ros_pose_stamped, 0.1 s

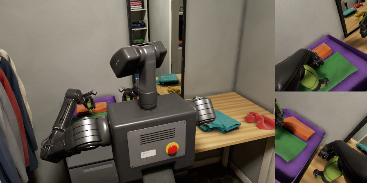R 561 -9 984, 16 23 -96, 98 9 19, 39, tips 15 19 124, 21 74 125, 4 74 125, -12 75 121, -28 76 109. L 574 195 987, 14 -24 -96, -96 20 -19, 40, tips 14 -20 124, 21 -74 125, 4 -74 125, -12 -75 122, -27 -76 109. Base. Camera -599 187 1580, 89 -21 -40, -26 -96 -6
right_pose: {position: {x: 0.5609, y: -0.0086, z: 0.9841}, orientation: {x: -0.659, y: -0.739, z: -0.140, w: 0.015}}
right_gripper: {position: 0.0395}
right_thumb: {thumb_x: 0.0145, thumb_y: 0.0195, thumb_z: 0.1241}
right_index: {index_x: 0.0210, index_y: 0.0738, index_z: 0.1251}
right_middle: {middle_x: 0.0040, middle_y: 0.0740, middle_z: 0.1249}
right_ring: {ring_x: -0.0123, ring_y: 0.0747, ring_z: 0.1214}
right_little: {little_x: -0.0276, little_y: 0.0764, little_z: 0.1093}
left_pose: {position: {x: 0.5743, y: 0.1951, z: 0.9869}, orientation: {x: 0.618, y: -0.773, z: 0.138, w: 0.023}}
left_gripper: {position: 0.0396}
left_thumb: {thumb_x: 0.0144, thumb_y: -0.0196, thumb_z: 0.1244}
left_index: {index_x: 0.0209, index_y: -0.0743, index_z: 0.1253}
left_middle: {middle_x: 0.0040, middle_y: -0.0740, middle_z: 0.1252}
left_ring: {ring_x: -0.0124, ring_y: -0.0750, ring_z: 0.1215}
left_little: {little_x: -0.0273, little_y: -0.0764, little_z: 0.1094}
base: {forward: 0.0000, left: 0.0000, turn_left: 0.000}

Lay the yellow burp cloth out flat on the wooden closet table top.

right_pose: {position: {x: 0.5601, y: -0.0078, z: 0.9847}, orientation: {x: -0.659, y: -0.739, z: -0.140, w: 0.014}}
right_gripper: {position: 0.0397}
right_thumb: {thumb_x: 0.0147, thumb_y: 0.0200, thumb_z: 0.1241}
right_index: {index_x: 0.0210, index_y: 0.0731, index_z: 0.1251}
right_middle: {middle_x: 0.0040, middle_y: 0.0740, middle_z: 0.1248}
right_ring: {ring_x: -0.0123, ring_y: 0.0739, ring_z: 0.1214}
right_little: {little_x: -0.0276, little_y: 0.0758, little_z: 0.1093}
left_pose: {position: {x: 0.5735, y: 0.1958, z: 0.9872}, orientation: {x: 0.618, y: -0.773, z: 0.139, w: 0.023}}
left_gripper: {position: 0.0399}
left_thumb: {thumb_x: 0.0145, thumb_y: -0.0193, thumb_z: 0.1244}
left_index: {index_x: 0.0209, index_y: -0.0740, index_z: 0.1252}
left_middle: {middle_x: 0.0040, middle_y: -0.0732, middle_z: 0.1252}
left_ring: {ring_x: -0.0124, ring_y: -0.0745, ring_z: 0.1215}
left_little: {little_x: -0.0273, little_y: -0.0766, little_z: 0.1094}
base: {forward: -0.0043, left: -0.0568, turn_left: -0.012}
